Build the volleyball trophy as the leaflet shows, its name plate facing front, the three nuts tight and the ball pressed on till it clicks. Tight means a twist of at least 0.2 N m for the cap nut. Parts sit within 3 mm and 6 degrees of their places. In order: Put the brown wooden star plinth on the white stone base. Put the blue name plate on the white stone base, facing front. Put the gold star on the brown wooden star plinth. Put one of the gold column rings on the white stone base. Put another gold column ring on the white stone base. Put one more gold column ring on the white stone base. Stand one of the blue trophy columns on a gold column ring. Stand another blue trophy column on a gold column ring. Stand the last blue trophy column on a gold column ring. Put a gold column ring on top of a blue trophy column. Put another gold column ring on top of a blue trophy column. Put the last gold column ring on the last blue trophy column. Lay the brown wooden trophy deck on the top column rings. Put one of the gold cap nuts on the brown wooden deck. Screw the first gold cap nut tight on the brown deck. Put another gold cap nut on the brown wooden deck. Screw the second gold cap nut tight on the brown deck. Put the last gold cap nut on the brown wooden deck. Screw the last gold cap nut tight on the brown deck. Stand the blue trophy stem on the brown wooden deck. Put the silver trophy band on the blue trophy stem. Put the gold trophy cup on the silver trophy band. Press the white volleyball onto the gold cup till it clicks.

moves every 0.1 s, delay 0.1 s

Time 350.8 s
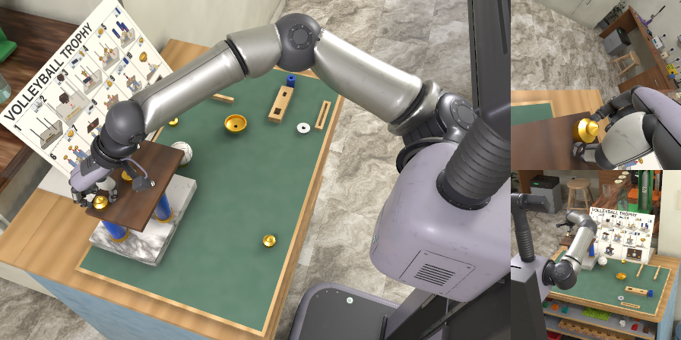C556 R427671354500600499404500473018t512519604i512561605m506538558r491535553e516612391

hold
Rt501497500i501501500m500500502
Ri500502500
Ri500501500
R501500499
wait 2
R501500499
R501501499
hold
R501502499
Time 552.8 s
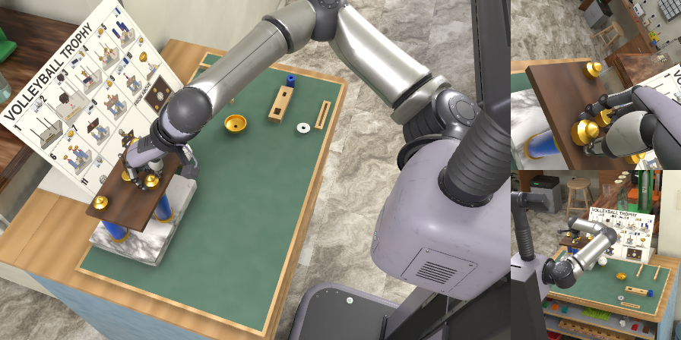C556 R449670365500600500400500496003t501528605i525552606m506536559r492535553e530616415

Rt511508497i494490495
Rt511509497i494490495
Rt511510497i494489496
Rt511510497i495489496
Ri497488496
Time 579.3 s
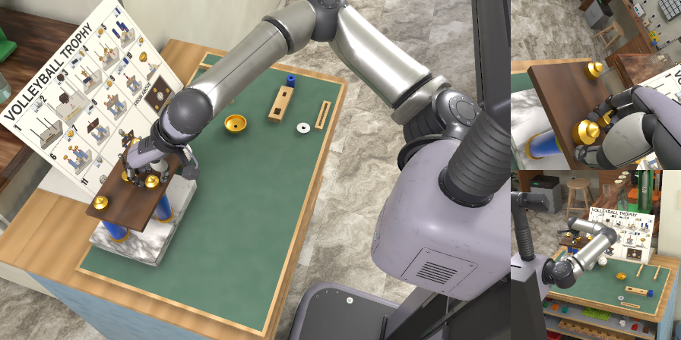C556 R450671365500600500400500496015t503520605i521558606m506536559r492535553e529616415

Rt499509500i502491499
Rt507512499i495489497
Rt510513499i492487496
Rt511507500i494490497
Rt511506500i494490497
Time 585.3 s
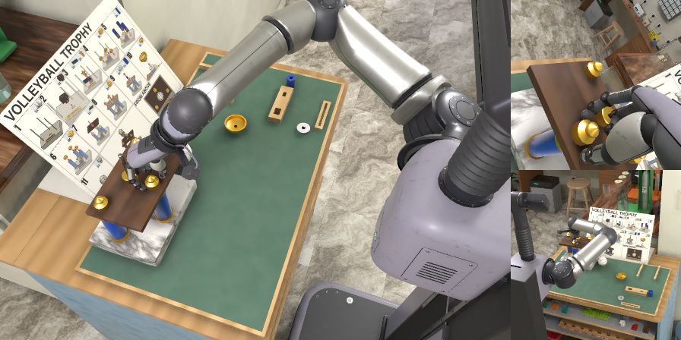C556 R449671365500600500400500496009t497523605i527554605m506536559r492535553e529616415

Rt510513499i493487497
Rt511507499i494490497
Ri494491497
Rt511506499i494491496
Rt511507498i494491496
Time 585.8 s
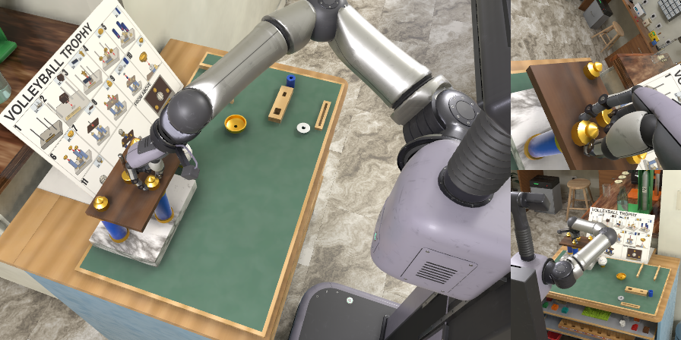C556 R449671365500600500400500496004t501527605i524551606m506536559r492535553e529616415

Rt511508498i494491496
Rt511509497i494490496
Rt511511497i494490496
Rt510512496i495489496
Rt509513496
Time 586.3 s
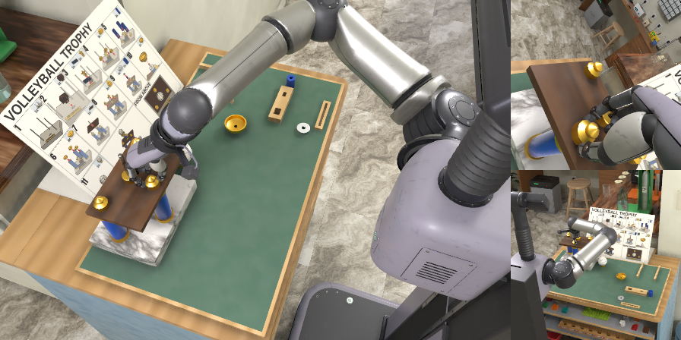C556 R449671365500600500400500496009t507523605i517554606m506536559r492535553e529616415

Rt503499500i497501500
Rt502497500i499504500
Rt501496500i500505500
Rt497497500i503503500
Rt491500500i508500500
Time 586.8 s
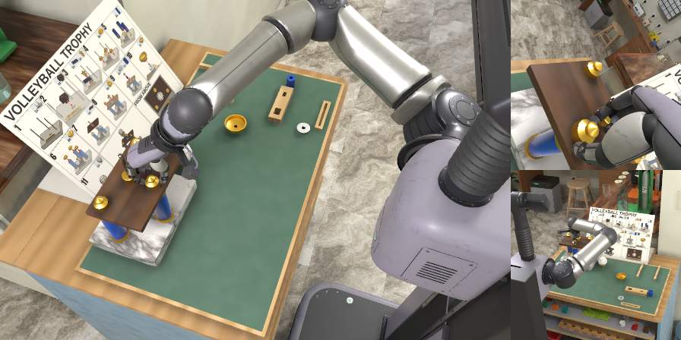C556 R450671365500600500400500496016t512519605i513559605m506536559r492535553e529616415

Rt487504500i513496500
Rt487507499i513493499
Rt494508499i507492499
Rt502510500i499490499
Rt509513499i493488497
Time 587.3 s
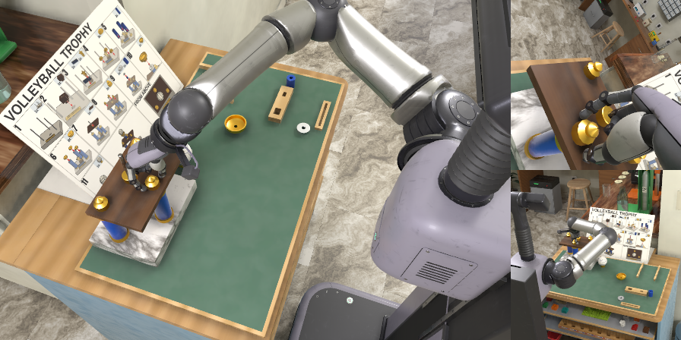C556 R449671365500600500400500496006t497525604i528552605m506536559r492535553e529616415

Rt510512499i492488497
Rt511507500i494490497
Rt510507499i494491496
Rt511507499
Rt511508498i493490496
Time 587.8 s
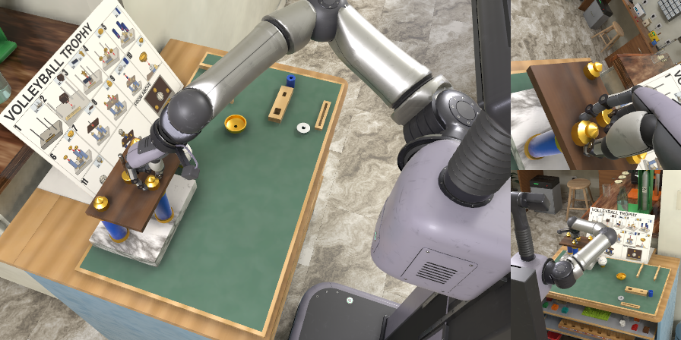C556 R449670365500600500400500496004t501528605i524551606m506536559r492535553e529616415

Rt512508497i494490496
Rt512509497i494490496
Ri495489496
Rt510512496
Ri498488496
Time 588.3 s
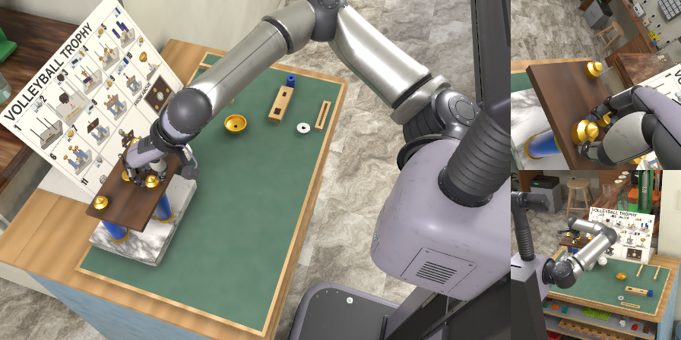C556 R449671365500600500400500496010t509523605i515555605m506536559r492535553e529616415

Rt502497500i498503500
Rt501495500i499505500
Rt499495500i502505500
Rt494498500i507502500
Rt488502500i511497500
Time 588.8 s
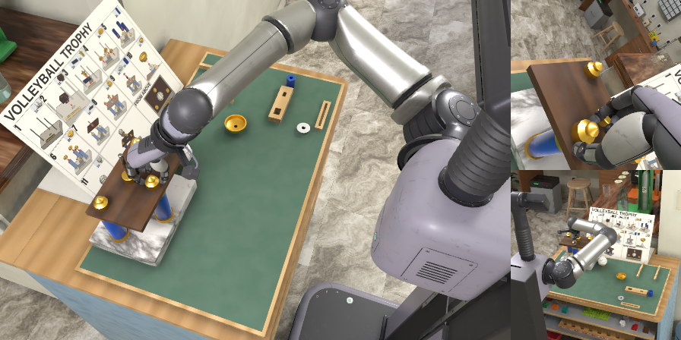C556 R450671365500600500400500496017t511519604i514559605m506536559r492535553e529616415

Rt486506500i513494500
Rt491508500i509492500
Rt499510500i502491499
Rt507512499i495489497
Rt510513498i492487496
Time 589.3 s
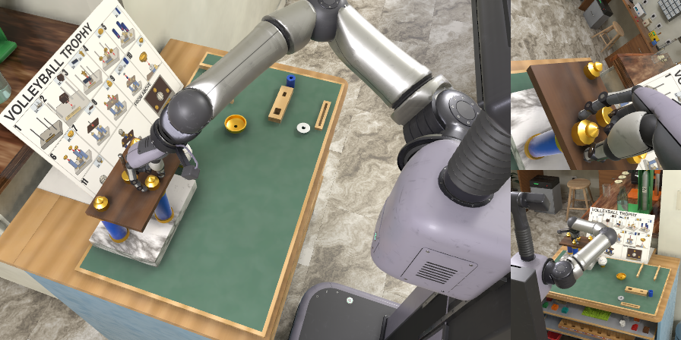C556 R449671365500600500400500496004t498527605i527551605m506536559r492535553e529616415

Rt511507499i493490497
hold
Rt511506499i494490496
Rt511508498i494490496
Rt511508498i493490496
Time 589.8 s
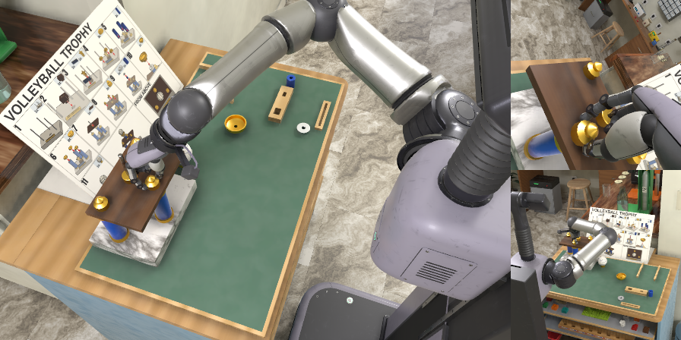C556 R449671365500600500400500496005t502526604i523552606m506536559r492535553e529616415

Rt511509497
Rt511510497i495489496
Rt510511497
Rt509512496i498488496
Rt503498500i497502500
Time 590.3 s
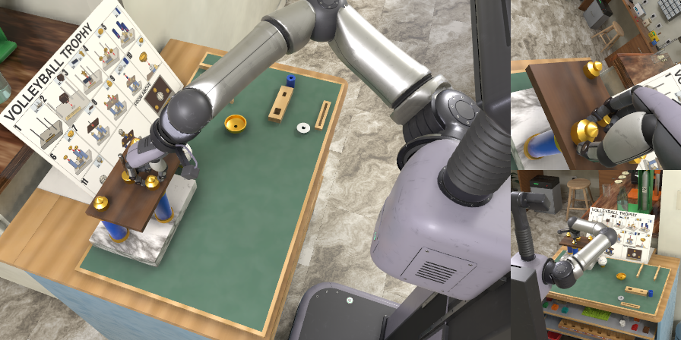C556 R449671365500600500400500496009t508523605i515555606m506536559r492535553e529616415

Rt502495500i498505500
Rt501495500i500505500
Rt497497500i504503500
Rt491501500i510499500
Rt487505500i513495500
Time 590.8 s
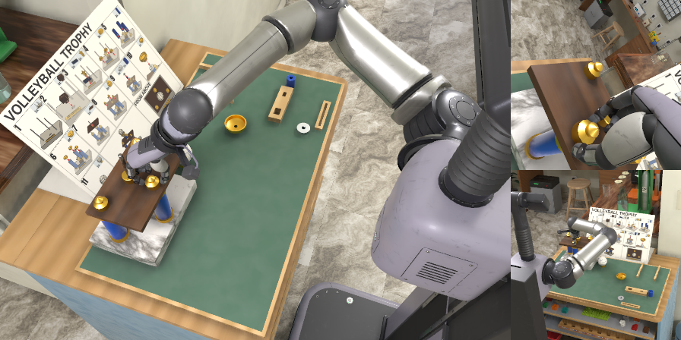C556 R450671365500600500400500496017t511518604i514560606m506536559r492535553e529616415

Rt488507500i512493500
Rt495509500i505492499
Rt504511500i497490498
Rt510513498i493487496
Rt511508499i493489497
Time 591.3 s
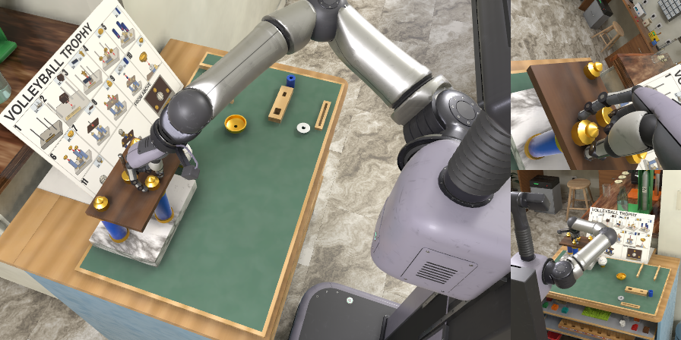C556 R449671365500600500400500496003t499528605i526551605m506536559r492535553e529616415

Ri494490497
Rt511506499i494490496
Ri494490496
Rt511508498i493490496
Rt512509497
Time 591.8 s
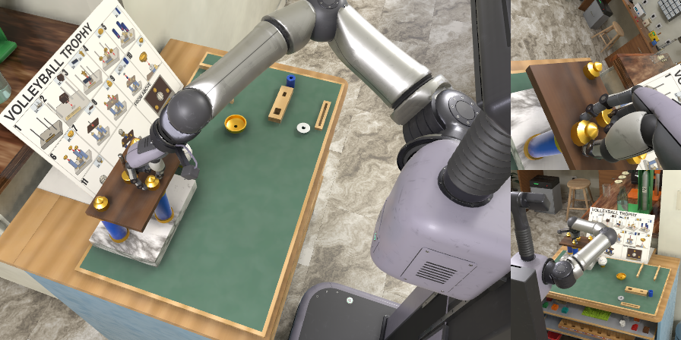C556 R449671365500600500400500496005t502526604i523552606m506536559r492535553e529616415

Ri494489496
Rt511511497i495489496
Ri496488496
Rt504499500i496501500
Rt503496499i498503499
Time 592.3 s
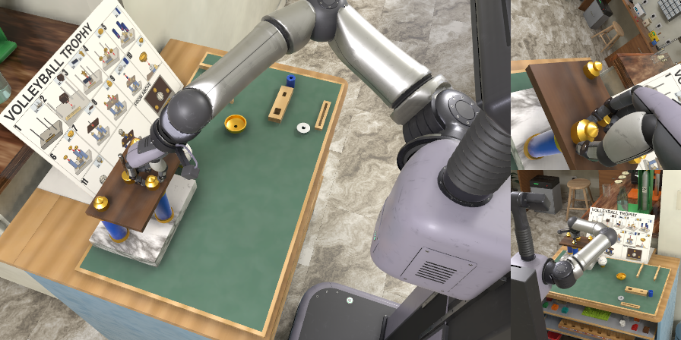C556 R449671365500600500400500496010t510523605i514555606m506536559r492535553e529616415

Rt502495499i499505499
Rt499496500i502503500
Rt493499500i508501500
Rt487503500i512497500
Rt487507500i513493500
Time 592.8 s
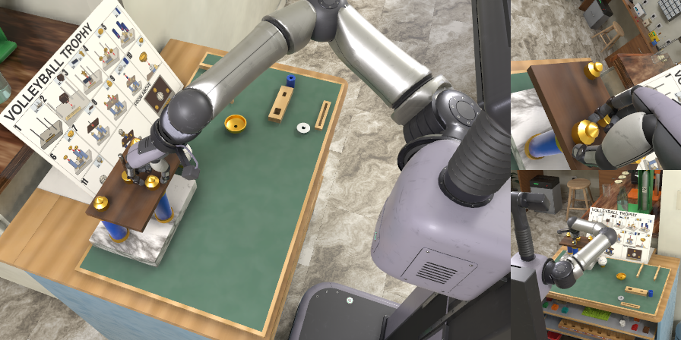C556 R450671365500600500400500496017t507518604i518559605m506536559r492535553e529616415

Rt492508500i508492500
Rt501510500i500491499
Rt508512499i494488497
Rt510513499i492487496
Rt511507500i494490497
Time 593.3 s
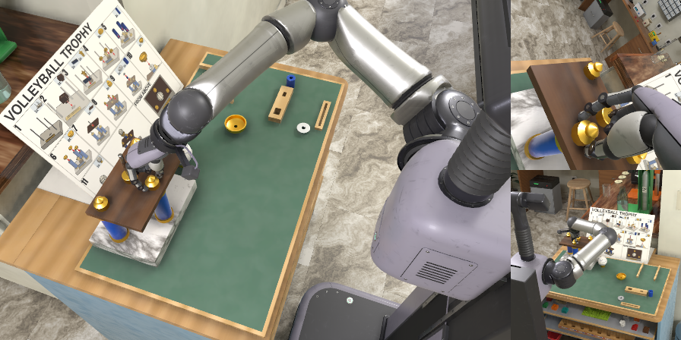C556 R449671365500600500400500496002t499528604i526551605m506536559r492535553e529616415

Ri494490497
R501500499t511507499i494491496
Rt511508498i493490496
Rt511508497
Rt511509497i494489496
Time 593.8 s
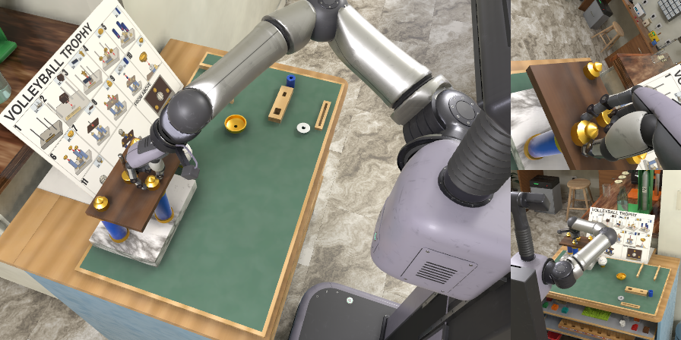C556 R449671365500600500400500496006t503526605i521553606m506536559r492535553e529616415

Rt511510497i495489496
Rt510511497i496489496
Ri498488496
Rt502497500i498502500
Rt501495500i499505500
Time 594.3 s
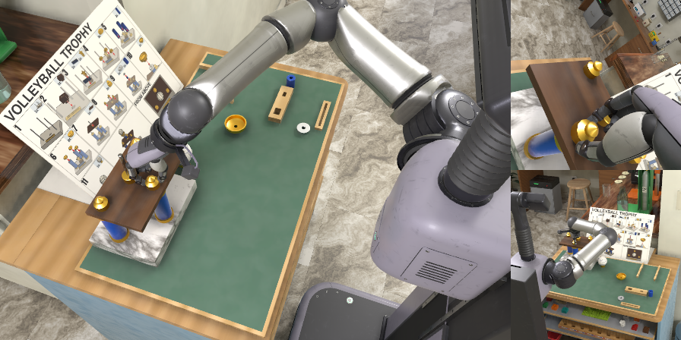C556 R449671365500600500400500496010t509523605i514555606m506536559r492535553e529616415

Rt500495500i501505500
Rt496497500i505502500
Rt490502500i510498500
Rt487506500i512494500
Rt490508499i509493499
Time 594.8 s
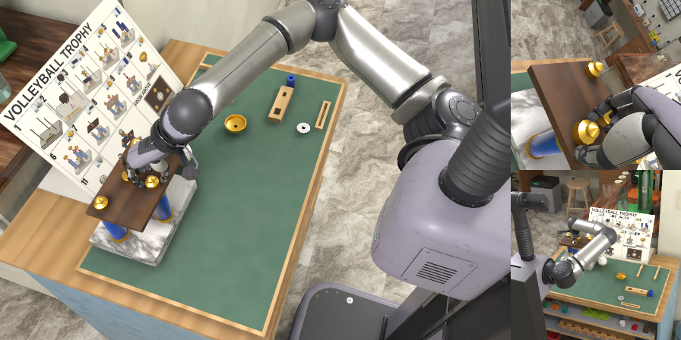C556 R450671365500600500400500496015t503519605i521558606m506536559r492535553e529616415

Rt498509500i503492499
Rt506511499i497489497
Rt510512499i493487497
Rt511507499i493490497
hold
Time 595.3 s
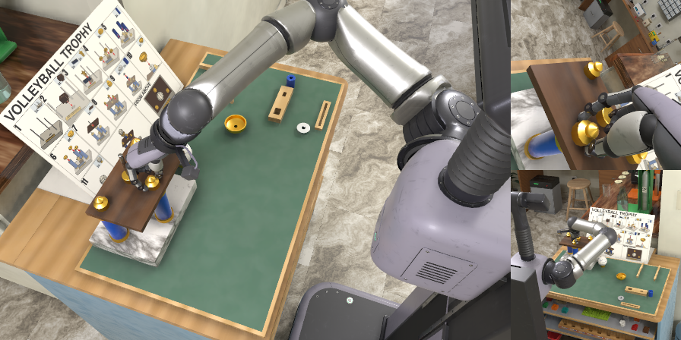C556 R449671365500600500400500496002t500529604i526551605m506536559r492535553e529616415

hold
hold
Rt509508499i496490496
hold
hold
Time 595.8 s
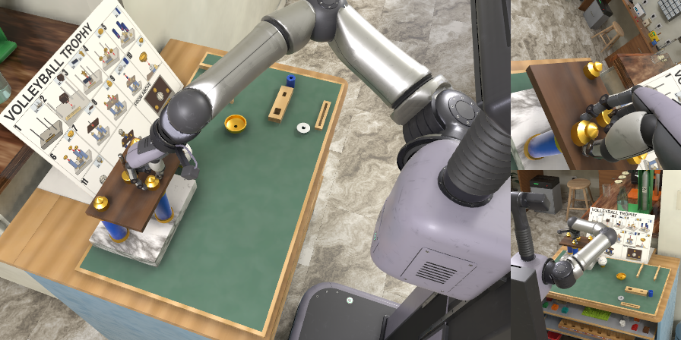C556 R449671365500600500400500496004t502527604i523552606m506536559r492535553e529616415

Rt509508499
Ri495490496
Rt500499500i499500500
Rt497496500i501502500
Rt496496500i503502500
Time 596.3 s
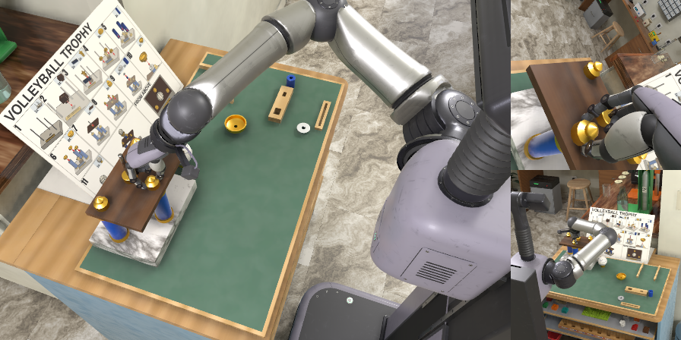C556 R449671365500600500400500496007t502526605i522554606m506536559r492535553e529616415

Ri503501500
Rt497500500i503499500
Rt497502500i503498500
Rt497503499i503497499
Rt500505500i500496499
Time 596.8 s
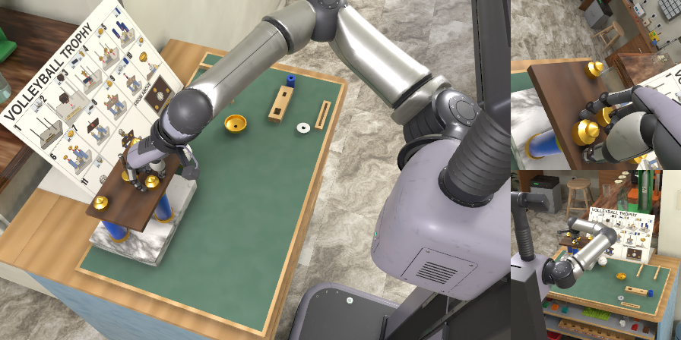C556 R450671365500600500400500496009t497523605i527554606m506536559r492535553e529616415

Rt505508499i496493498
Rt510511499i493489497
Rt510511499i493488497
Rt510506500i494491497
Rt510506500
